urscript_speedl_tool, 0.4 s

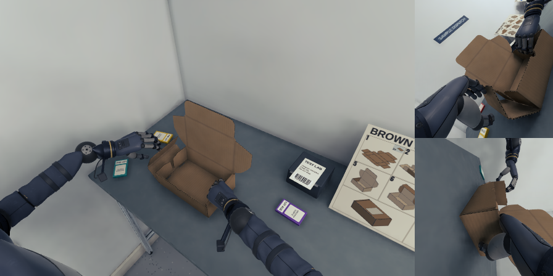R -11 778 508, 21 76 61, -80 -23 55, 4, tips 13 40 122, 21 58 124, 5 59 125, -12 62 121, -28 65 110. L -269 695 661, 47 78 40, -82 56 -12, 49, tips 15 -15 124, 21 -79 126, 4 -79 125, -12 -80 121, -27 -82 109. Base. Camera 1655, -6 69 72, 100 9 0

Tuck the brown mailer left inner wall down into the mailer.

speedl(in_tool([0.000, 0.000, 0.000, 0.00, 0.00, 0.00]), a=5) # right
rq_move(255) # right
set_thumb([0.000, 0.000, 0.000]) # right
set_index([0.000, 0.000, 0.000]) # right
set_middle([0.000, 0.000, 0.000]) # right
set_ring([0.000, 0.000, 0.000]) # right
set_little([0.000, 0.000, 0.000]) # right
speedl(in_tool([0.051, -0.041, 0.019, 0.05, 0.12, 0.67]), a=5) # left
rq_move(125) # left
set_thumb([0.000, 0.000, 0.000]) # left
set_index([0.000, 0.000, 0.000]) # left
set_middle([0.000, 0.000, 0.000]) # left
set_ring([0.000, 0.000, 0.000]) # left
set_little([0.000, 0.000, 0.000]) # left
set_base([0.000, 0.000, 0.000])
